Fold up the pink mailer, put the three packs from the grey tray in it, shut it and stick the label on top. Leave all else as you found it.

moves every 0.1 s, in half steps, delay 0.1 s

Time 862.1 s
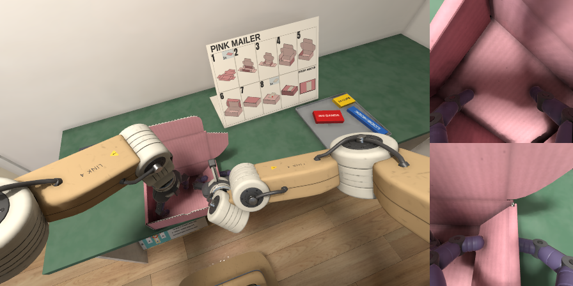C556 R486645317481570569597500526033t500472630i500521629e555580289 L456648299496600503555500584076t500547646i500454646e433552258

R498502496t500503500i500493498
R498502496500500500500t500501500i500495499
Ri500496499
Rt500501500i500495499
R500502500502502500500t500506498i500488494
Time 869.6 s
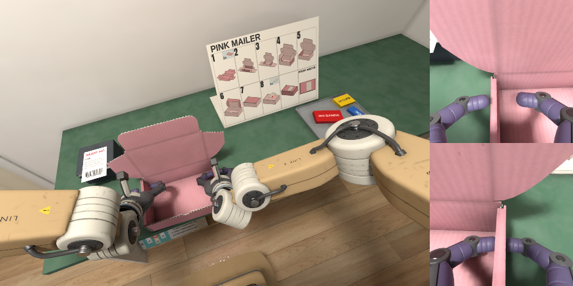C556 R486647320478567571596500529005t500488628i500509629e553574292 L435634303482571568596498527034t500526630i500476630e409542256

Rt500511494i500483490 L498544504510502503500e493548489
Rt500509495i500485491 L500538504508500501500e501538492
Rt500508496i500486492 L500534504508500501500e510526497
Rt500507496i500488493 L502518500
Rt500506497i500489494
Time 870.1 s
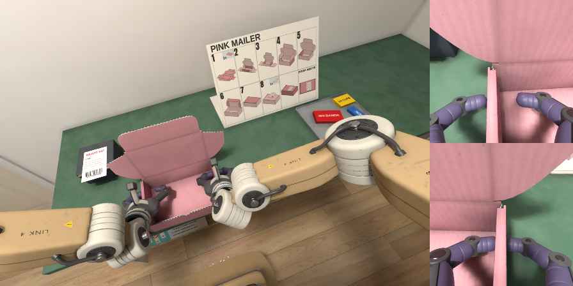C556 R486646320478566571596500529004t500488629i500509630e553574292 L434646305480565573596499527035t500526630i500474630e407555253

Rt500505497i500491494
Ri500492495
Rt500504498i500492496 Lt500496500i500505500
Ri500493496 L496498498
L492498497e490502495
L492498495t500497500i500505500e485504493
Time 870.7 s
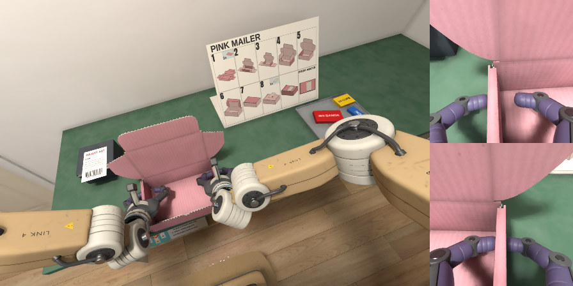C556 R486647320478566571596500529005t500488629i500509630e553573292 L434646305481565574596499526028t500523630i500478630e408555253

L492498495i500505500e487504493
L496498496t500497500
Lt500497500i500505500
Lt500496500i500505500
Lt500496500
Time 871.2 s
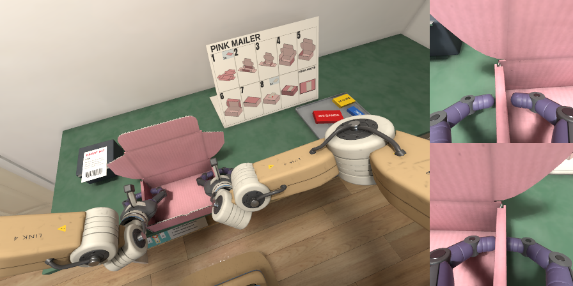C556 R486647320478566571596500529005t500488629i500509630e553574292 L433646304481565574596499526018t500519630i500484630e405556252

Lt500496500i500505500
Lt500496500
Lt500496500
Lt500496500i500499500
Lt500499498i500503498
